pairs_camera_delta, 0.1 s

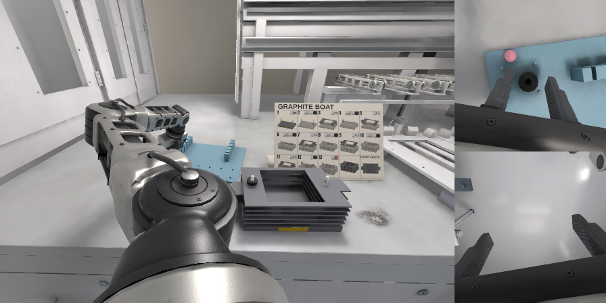R 243 491 -423, 0 88 47, -23 -46 86, 110. L -247 16 776, -37 68 63, 54 -40 74, 44. Base. Head 77 28. Camera 1260, 0 -88 -47

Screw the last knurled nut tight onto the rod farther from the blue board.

R: position x=+0 y=+0 z=+0 | L: position x=+2 y=+2 z=+1 rotation rx=+0.2 ry=+0.0 rz=-0.1 | base forward=+0 left=+0 turn_left=+0.0 | head pan=-0.1 tilt=+0.0
